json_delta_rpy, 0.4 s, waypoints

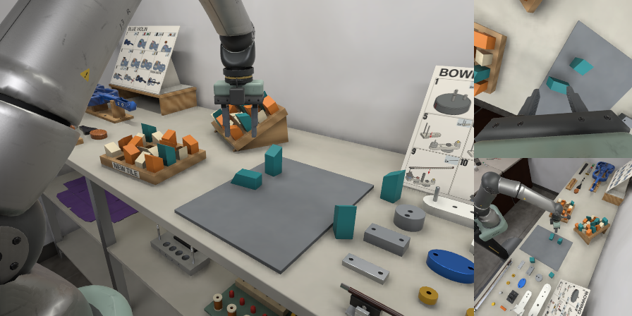R 445 -419 137, -1 0 -100, -51 -86 0, 54. Base. Camera -256 -128 406, 85 -34 -41, -38 -92 -4

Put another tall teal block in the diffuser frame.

{"arm": {"position": {"x": -94.9, "y": -110.4, "z": -3.9}, "rotation": {"roll": 0.1, "pitch": -0.2, "yaw": 19.0}}}
